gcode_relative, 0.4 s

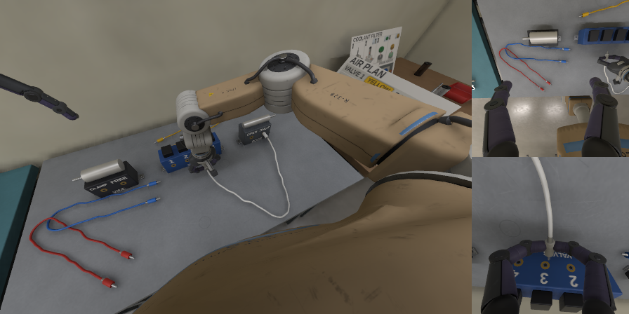R 428 -67 42, 20 0 -98, -9 100 -2, 8, tips 0 -13 129, 0 11 129. L 453 230 367, 0 0 -100, 0 -100 0, 126, tips 0 75 146, 0 -74 147. Base. Head -26 54. Camera 84 -31 569, 52 -26 -81, -44 -90 0

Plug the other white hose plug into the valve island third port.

T1 G91 G1 X8.7 Y2.5 Z-7.6 A1.1 B-0.4 C-4.4 S0.0
T2 G91 G1 X-0.1 Y-0.7 Z0.2
